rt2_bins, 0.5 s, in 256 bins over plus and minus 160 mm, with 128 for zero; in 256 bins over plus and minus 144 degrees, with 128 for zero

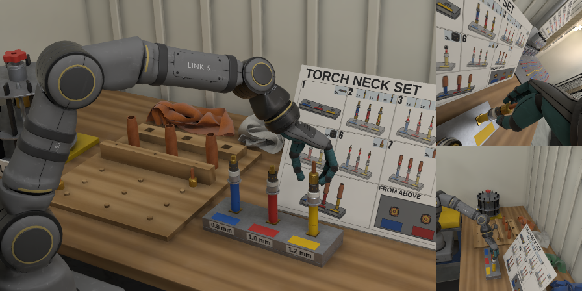R 448 -326 151, -1 2 -100, 33 -94 -2, 25, tips 12 20 104, 18 57 106, 3 58 105. Base. Camera -610 -789 792, 76 47 -45, 51 -86 -5

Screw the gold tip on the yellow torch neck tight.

0 127 128 128 128 128 175 178 128 129 128 128 128 128 128 128 128 128 128 128
